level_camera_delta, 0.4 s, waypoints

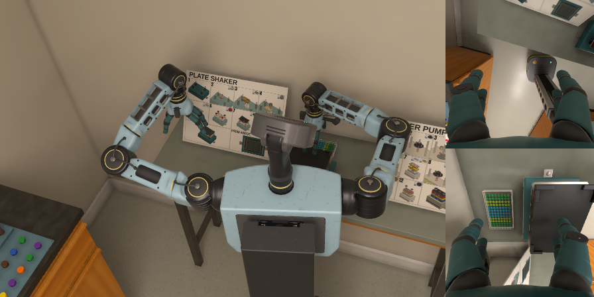R 155 1498 1339, 0 100 2, -38 2 -93, 112, tips 19 -66 131, 19 66 131, -19 66 131, -19 -67 131. L -288 1294 1255, 0 100 0, 99 0 -13, 112, tips 19 66 131, 19 -66 131, -19 -66 131, -19 66 131. Base. Camera 1638, -9 75 66, 99 12 0

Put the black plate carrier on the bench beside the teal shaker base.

R473502431498500500500t500500500r500500500 L500500500500500500500 B500500500
